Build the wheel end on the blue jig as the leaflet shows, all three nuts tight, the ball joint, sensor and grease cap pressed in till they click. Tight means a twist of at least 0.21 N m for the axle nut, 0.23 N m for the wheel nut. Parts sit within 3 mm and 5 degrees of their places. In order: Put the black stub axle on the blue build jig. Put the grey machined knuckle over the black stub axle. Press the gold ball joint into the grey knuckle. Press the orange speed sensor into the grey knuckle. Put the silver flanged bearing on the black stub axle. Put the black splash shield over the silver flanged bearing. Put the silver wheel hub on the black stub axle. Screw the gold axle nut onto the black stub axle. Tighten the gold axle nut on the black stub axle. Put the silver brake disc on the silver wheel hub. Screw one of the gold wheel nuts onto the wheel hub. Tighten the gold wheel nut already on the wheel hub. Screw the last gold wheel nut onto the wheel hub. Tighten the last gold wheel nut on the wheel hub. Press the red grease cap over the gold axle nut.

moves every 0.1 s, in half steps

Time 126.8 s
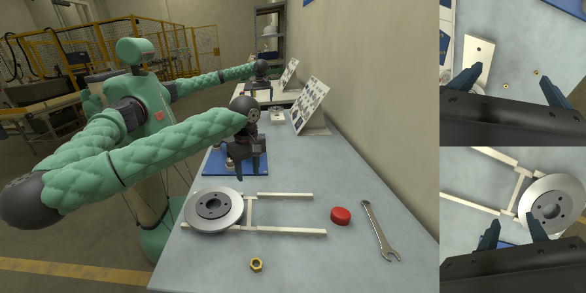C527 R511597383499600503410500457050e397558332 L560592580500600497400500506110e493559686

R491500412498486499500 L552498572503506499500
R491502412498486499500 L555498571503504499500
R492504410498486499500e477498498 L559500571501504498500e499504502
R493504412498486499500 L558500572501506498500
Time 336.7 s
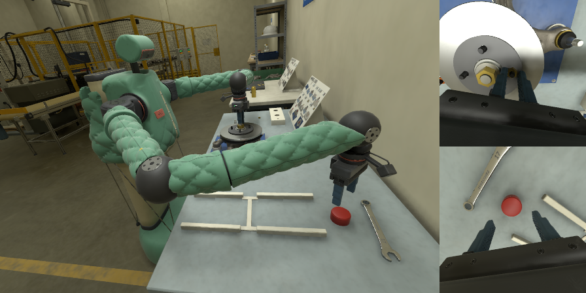C527 R578611367499600500419499442072e452567354 L517596500500600500541500591020e533553625

L496450503
L498456504
L498476504
hold
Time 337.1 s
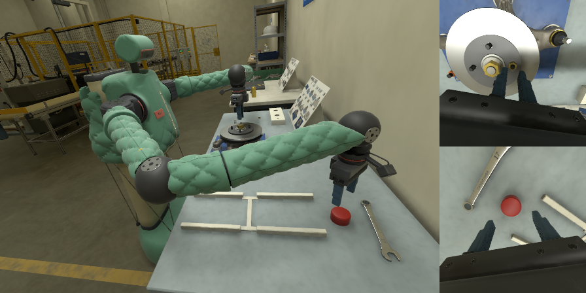C527 R578610367499600500419500442072e452567354 L516588500500600500542500591020e533550625

hold
hold
hold
L503496517500492500516
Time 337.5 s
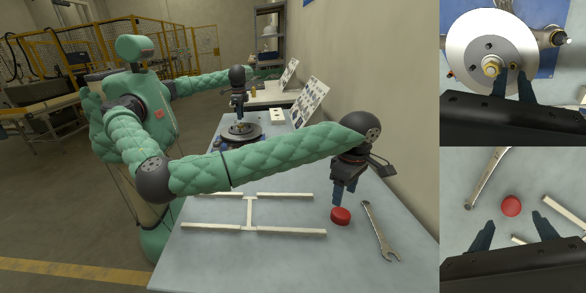C527 R578611366499600500419500442072e452567354 L517588501500600500541500591020e533550624

L510496536500482500500
L517496553500476500500
L522494561500472500500e479498558
L523494564500468500500
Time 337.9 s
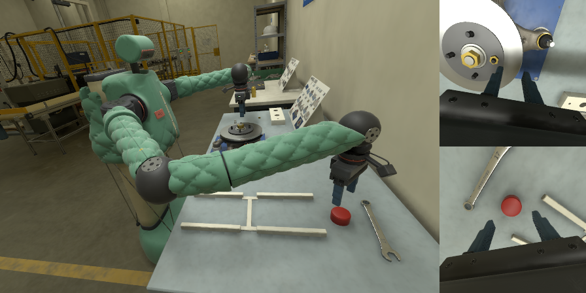C527 R578611367499600500419499442072e452567354 L521588512500600500523500597036e529549635

L521494563500468500500
L522496561500468500500
L523496562500468500500
L523496564500468500500
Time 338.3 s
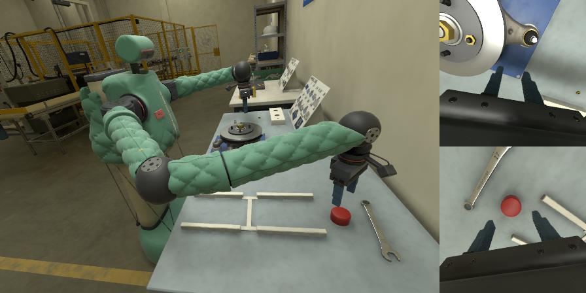C527 R578610366499600500419500442072e452567354 L526587525500600500499500600036e523550649

L522494566501468498500
L522494566501468498500e469500551
L523496564500468500500
L521502563500470500500
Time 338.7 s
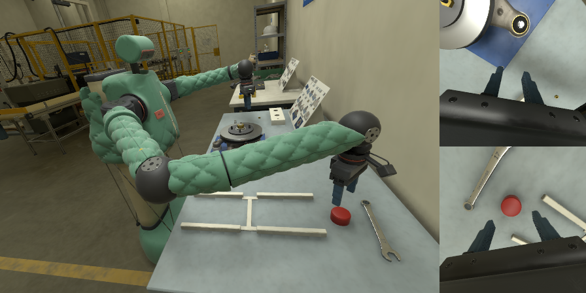C527 R578610367499600500419500442072e452568354 L531587539500600500475500597036e515549661

L523508564500468500500
L523512567500468500500
L523514569500468500500e462508546
L522518570500468500500
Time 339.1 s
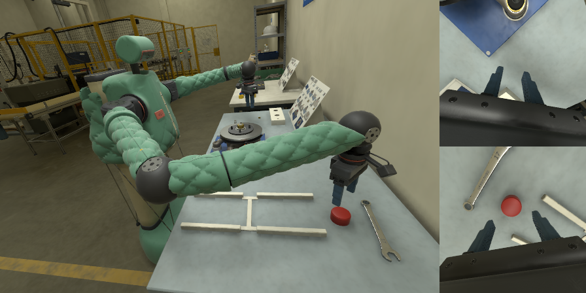C527 R578611367499600500419499442072e452568354 L536590553500600500453500588036e506551673

L521518568500468500500
L522518566500468500500
L523518564500468500500
L523518562500468500500
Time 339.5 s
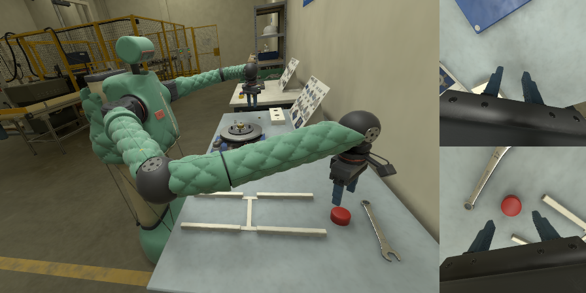C527 R578610367499600500419499442072e453568354 L542595567500600499433500574036e496554683

L523518562501468498500e468506529
L523518564503468499500
L523516564500470500500
L523520564500470500500
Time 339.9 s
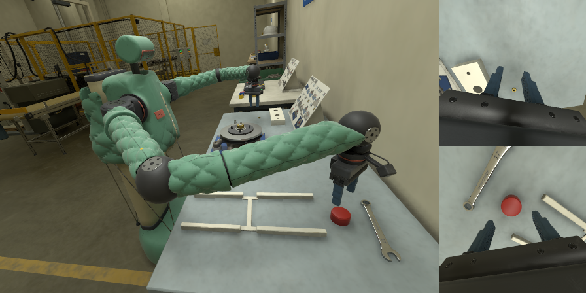C527 R578610367499600500419499442072e453568354 L547599581500600499417500556036e487555691

L523520567500468500500
L524520565500468500500
L523518562501468498500e476502517
L524516560501468498500
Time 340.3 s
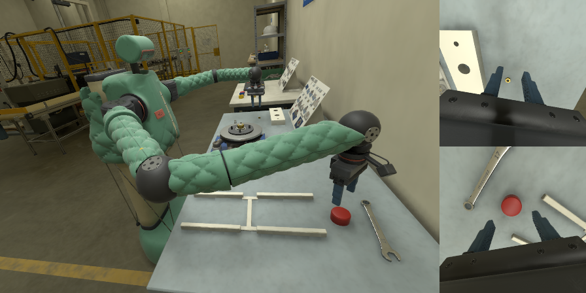C527 R578610367499600500419499442072e453568354 L553604595500600500406500535036e479557697

L523514562500468500500
L523520564500468500500
L522520561501468498500
L518524555501470498500
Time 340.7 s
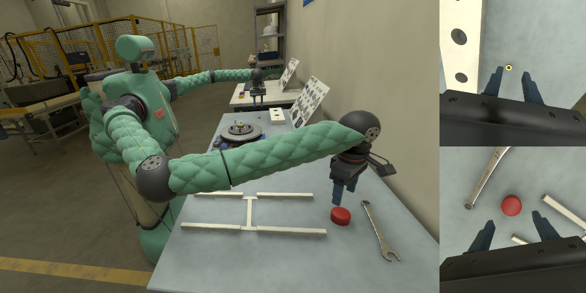C527 R578610367499600500419499442072e453567354 L558609609500600500401500511036e472558702

L516532550500472500500
L511550532500482500500
L504564515e506510496
L499560506
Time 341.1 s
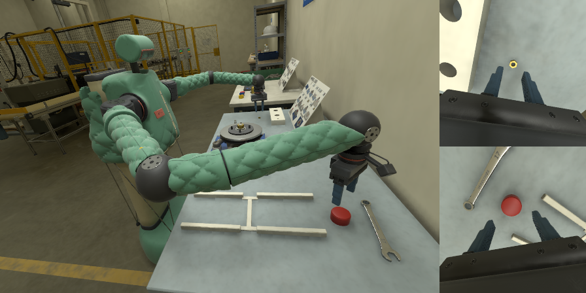C527 R578610367499600500419499442072e453567354 L560621615500600499400500500036e469559703

L497536501
L496518500
hold
L498496499
hold
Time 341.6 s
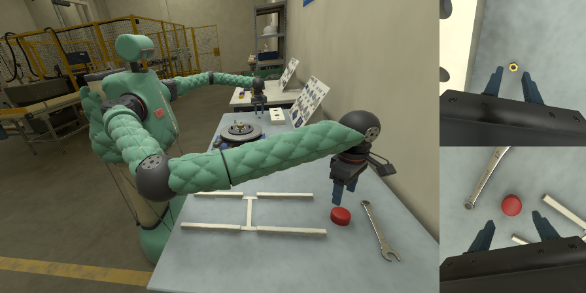C527 R578610367499600500419499442072e453567354 L560625615500600500400500501036e468560704

hold
hold
L497496496
L496496494
hold
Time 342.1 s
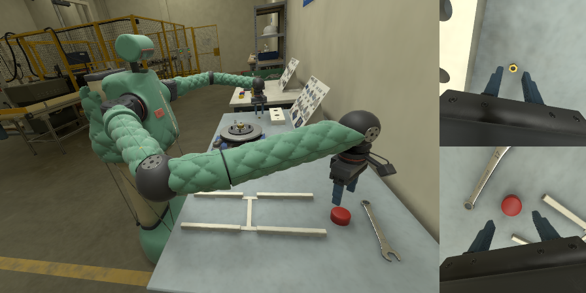C527 R578610367499600500419499442072e453567354 L560625615500600500400500501036e469560703

hold
hold
L498502499
L498510499
L497516501
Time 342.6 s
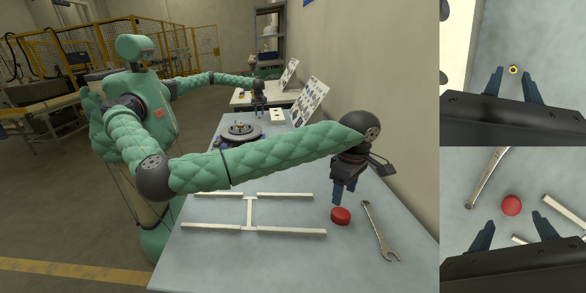C527 R578610367499600500419499442072e453567354 L560627614500600500400500501036e469561703

L497518501500502500500
L496520500
L496520500
L497512501
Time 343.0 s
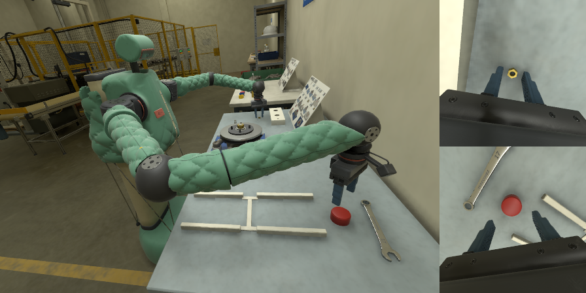C527 R578610367499600500419499442072e453567354 L560632615500600499400500502036e469562703

L497506501
hold
hold
L498498499
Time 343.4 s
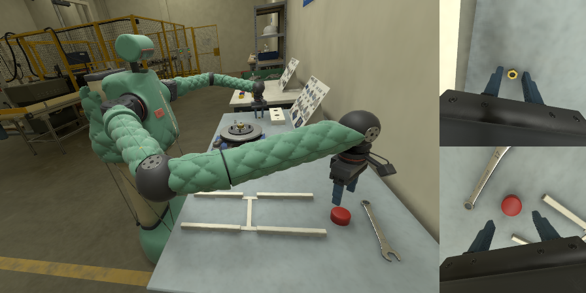C527 R578610367499600500419499442072e453567354 L560632615500600499400500502036e469562703

hold
hold
hold
L498496499502500501464
hold
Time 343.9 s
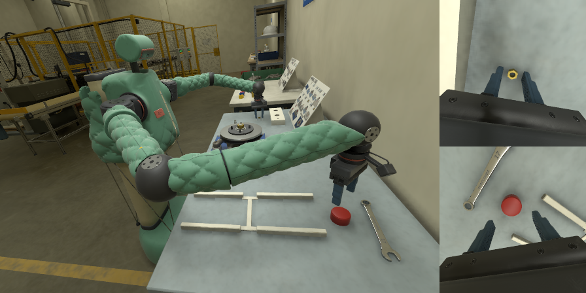C527 R578610367499600500419499442072e453567354 L560633615500600500400500502036e469562703

hold
hold
hold
hold
hold
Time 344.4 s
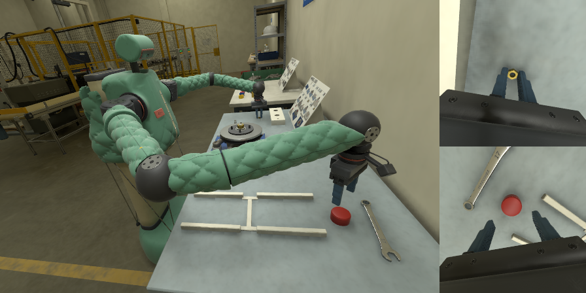C527 R578610367499600500419499442072e453567354 L560633615500600500400500502016e469562703

hold
hold
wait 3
L496474498
L497448496498498499500
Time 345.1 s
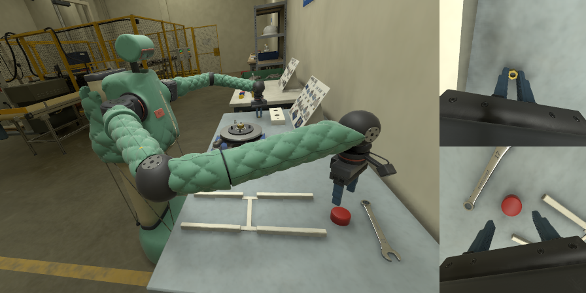C527 R578610367499600500419499442072e453567354 L560629615500600500400500501016e469562703

L497428492498494499500
L494422486500492500500
L491426469501484498500e527484486
L485440453500474500500
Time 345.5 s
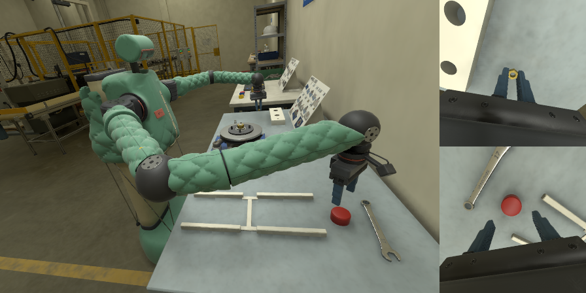C527 R578610367499600500419499442072e453567354 L558615610501600500400501491016e470559703

L478450440500468500500
L471458431500466500500
L470460428500464500500
L469458425499464502500
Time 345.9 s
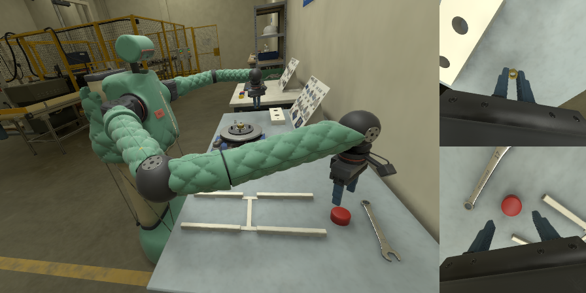C527 R578610367499600500419499442072e453567354 L553606596501600500406501466016e477557699

L470458428499466502500
L471458426500466500500e556488462
L470458428500464500500
L469458425498464499500
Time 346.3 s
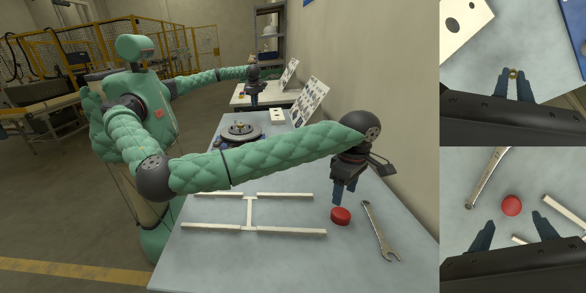C527 R578610367499600500419499442072e453567354 L547597580501600500419501442016e486555692

L471458426498466499500
L472456429499466502500
L471458431499464502500e554482448
Re514506511 L470460428500464500500
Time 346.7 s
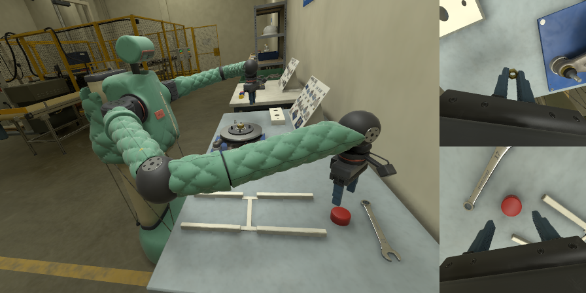C527 R578611367499600500419499442072e453568354 L541589564501600500437500422016e496551683

L471466431500466500500e553484445
L471472431498466499500
L470488432499466502500
L474488430500464500500
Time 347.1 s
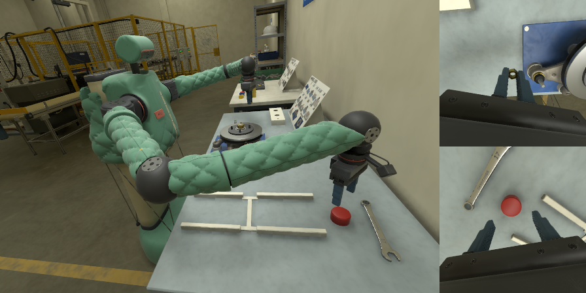C527 R578610367499600500419499442072e453568354 L535584549500600500459500409016e506548672

L474494430500464500500
L473496432498464499500
L475496432498466499500e543492438
L475496432497466501500
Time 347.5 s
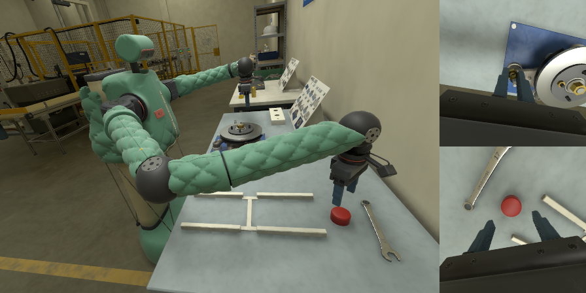C527 R578610367499600500419499442072e452567354 L530583533501600500485500401016e516545659

L475496432497466501500
L477500433500466500500
L477496431500464500500e537490427
L477496431500464500500
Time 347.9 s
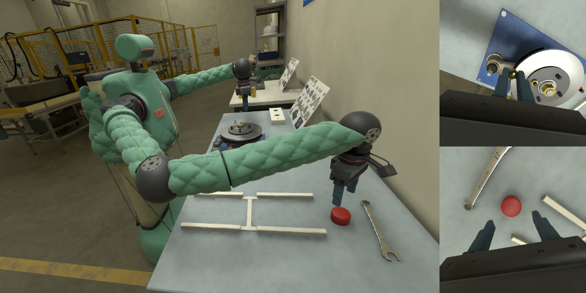C527 R578611366499600500419499442072e452567354 L525583518501600500512500401016e524542645

L477498431498466499500
L476498431498466499500
L476498431498466499500e527492426
L476498431498464499500
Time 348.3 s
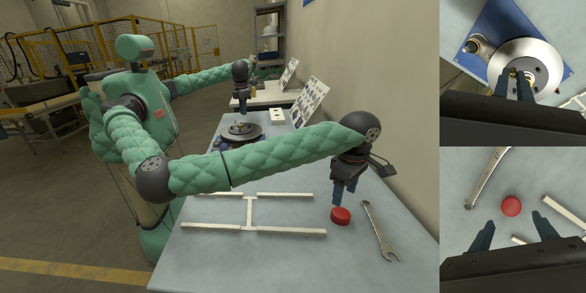C527 R578611367499600500419499442072e452567354 L520584502501600500537500407016e530539629

L476498431500464500500
L476498431499466502500
L476498431498466499500
L477500433498466499500
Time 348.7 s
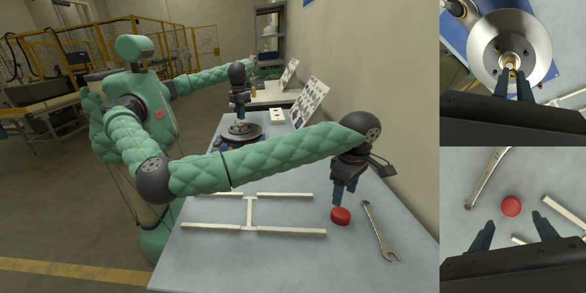C527 R578611366499600500419499442072e452567354 L515584487501600500560500420016e534537612

L477510442498470499500e512500433
L482520454498476499500
L490528475498486499500
L496530494
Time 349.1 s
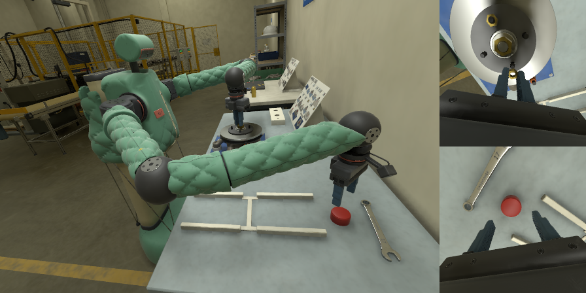C527 R578611366499600500419500442072e452567354 L513589478501600500571499430016e536537602

L498518504
hold
L496498503500500500500
hold
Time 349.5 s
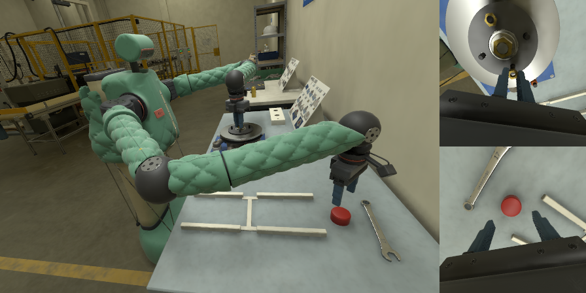C527 R578610367499600500419500442072e452567354 L512591478501600500571499430016e537539602

hold
L499496502
L500496504
L499496506
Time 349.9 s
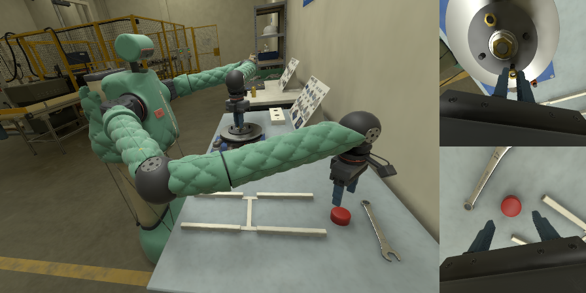C527 R578611366499600500419499442072e452567354 L513591478501600500571499430016e537539602

hold
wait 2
L499498502
L500502504
L499504506
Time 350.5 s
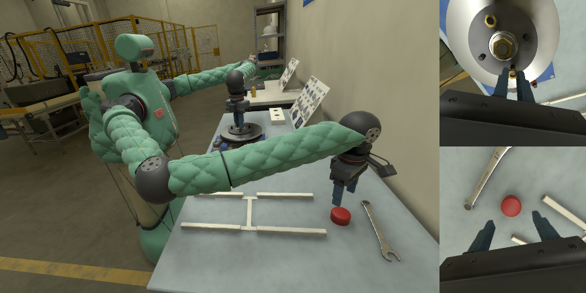C527 R578611366499600500419500442072e452567354 L513591479501600500571499430016e537539602

L498504504
L498504504
hold
L498500504
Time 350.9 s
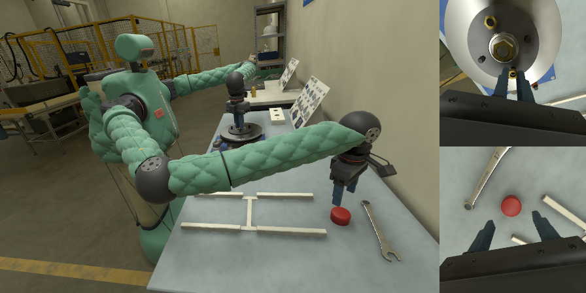C527 R578610367499600500419500442072e452567354 L513593479501600500571499430016e537540603

L497502501
hold
L499500502
L499500502
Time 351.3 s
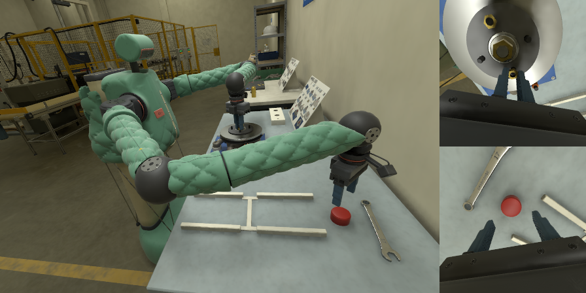C527 R578611367499600500419500442072e452567354 L513593479501600500571499430016e537540603

L499502502
L499502502
L498502504
L498502504
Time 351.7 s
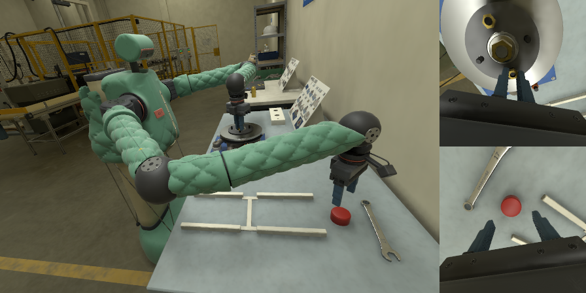C527 R578611366499600500419500442072e452567354 L513594479501600500571499430016e537541603

hold
L498500504
L498502504
hold
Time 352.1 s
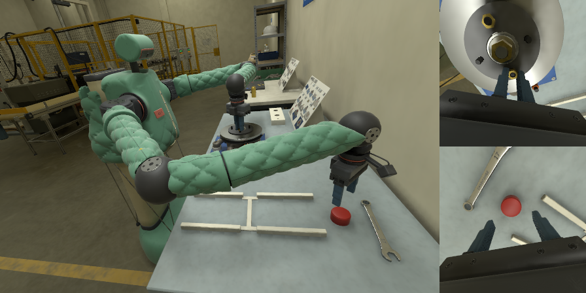C527 R578610366499600500419500442072e452567354 L513595479501600500571499430016e537541603

L496502503
L498502504
L498502504
L498496504
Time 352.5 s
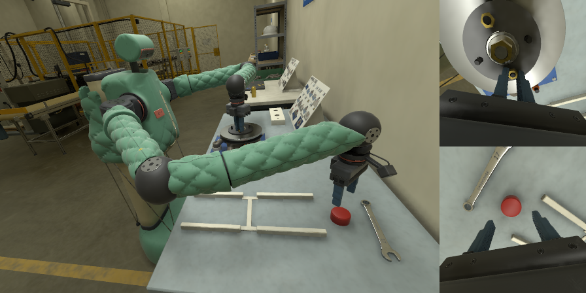C527 R578611366499600500419500442072e452567354 L513596479501600500571499430016e537542603

hold
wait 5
L497498505500510500500
L498500504500526500500
L498502504502546501500
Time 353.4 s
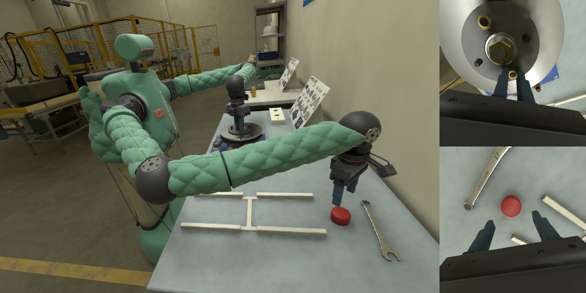C527 R578610366499600500419500442072e452567354 L513596479501600499565499424016e537542603

L498502504500564500500
L498502504500574500500
L498500504503576499500
L498500504501576498500
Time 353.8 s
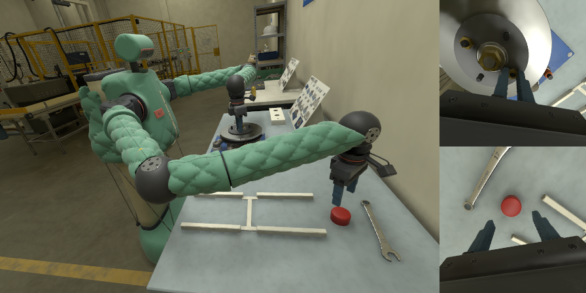C527 R578611367499600500419499442072e452567354 L513596479501600500518499402016e537545602

L498500504500576500500
L498498504500578500500
L498500504501578498500
L498500504501578498500
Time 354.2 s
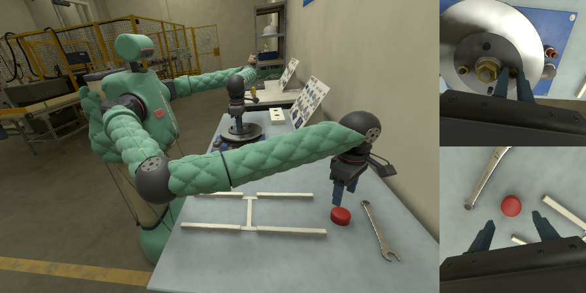C527 R578611367499600500419499442072e452567354 L513596479501600499462499407016e537547602

L498500504502576501500
L498498504502574501500
L498498504501576498500
L498500504501576498500
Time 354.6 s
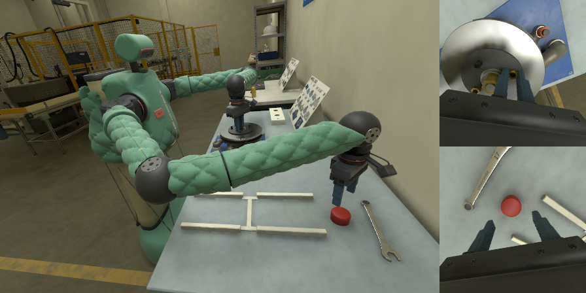C527 R578611366499600500419499442072e452567354 L514596479500600499418500442016e537550602

L499500502500576500500
L499500502500576500500
L499498502501576498500
L499498502501576498500
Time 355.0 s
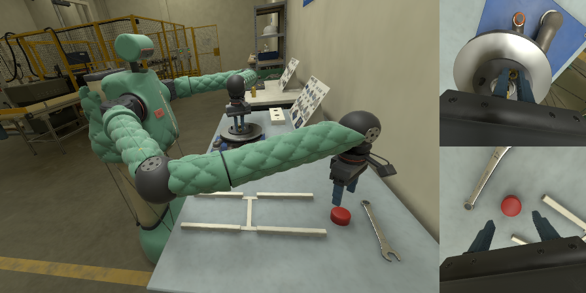C527 R578610367499600500419500442072e452567354 L514596479500600499400500496016e538552602

L499500502501574498500
L499500502501576498500
L499500502500576500500
L499498502500576500500
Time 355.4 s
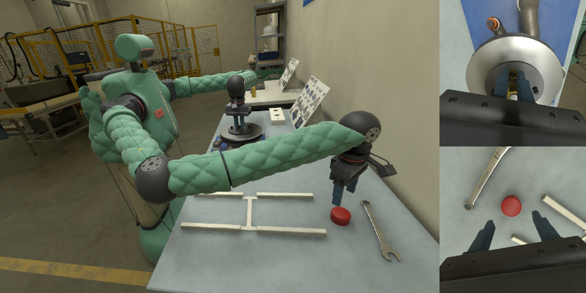C527 R578610367499600500419500442072e452567354 L514596478500600500413500550016e538554602

L499500502501576498500
L499500502501576498500
L499500502500576500500
L498498504500576500500
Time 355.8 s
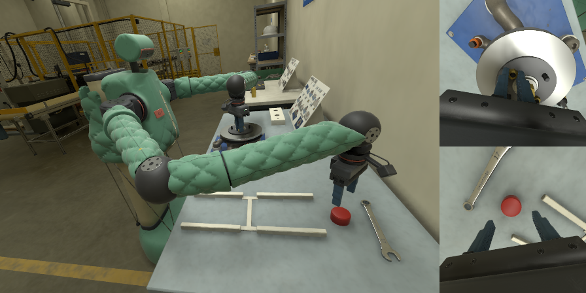C527 R578610367499600500419500442072e452567354 L513596478500600500455500589016e538555601

L498498504500574500500
L496500503500574500500
L496500503500576500500
L496498503500574500500
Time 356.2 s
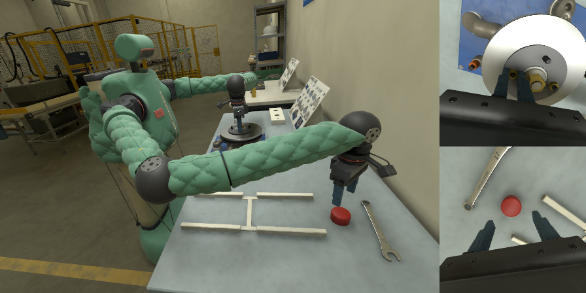C527 R578611367499600500419499442072e452567354 L513596478500600500510500600016e538557601

L496500503500576500500
L496500503500576500500
L496500503500576500500
L496500503500576500500
